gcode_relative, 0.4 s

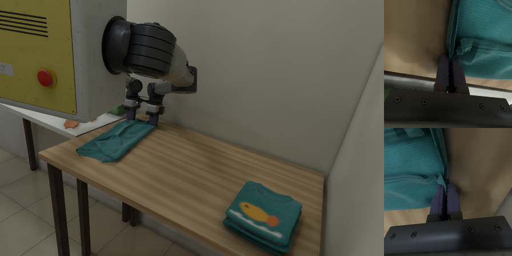R 610 -23 17, -6 0 -100, 100 -2 -6, 4. L 612 106 16, -11 0 -99, -99 2 11, 4. Base. Camera -511 -475 533, 90 20 -40, 27 -96 12

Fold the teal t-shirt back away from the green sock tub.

T1 G91 G1 X-14.9 Y0.1 Z24.5 A0.0 B0.0 C0.0 S5.5
T2 G91 G1 X-15.1 Y0.6 Z24.2 A0.2 B0.2 C0.4 S0.0
